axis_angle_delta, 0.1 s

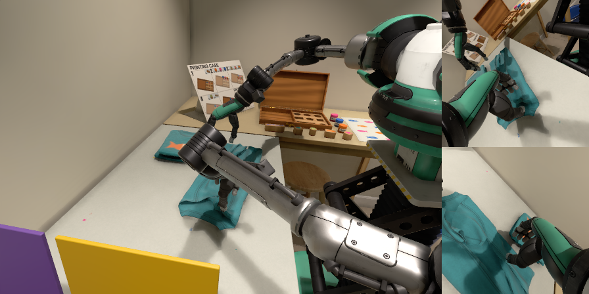R 509 -99 112, 0 0 -100, 97 23 0, 42, tips 15 18 124, 21 75 125, 4 75 125, -12 76 122, -27 78 109. L 440 141 76, -1 -6 -100, 16 99 -6, 42, tips 15 -18 124, 21 -75 125, 4 -75 125, -13 -76 121, -27 -78 109. Base. Camera 382 564 438, 17 -87 -47, -98 -22 5

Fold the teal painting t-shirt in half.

right position: 0.9 1.9 0.2; rotation: 0.00 0.00 1.00 9.0; gripper: 4.2; thumb: 0.0 0.0 0.0; index: 0.0 0.0 0.0; middle: 0.0 0.0 0.0; ring: 0.0 0.0 0.0; little: 0.0 0.0 0.0
left position: -0.2 0.2 0.0; rotation: -0.05 0.35 0.94 0.5; gripper: 4.2; thumb: 0.0 0.0 0.0; index: 0.0 0.0 0.0; middle: 0.0 0.0 0.0; ring: 0.0 0.0 0.0; little: 0.0 0.0 0.0
base: 0.0 0.0 0.0
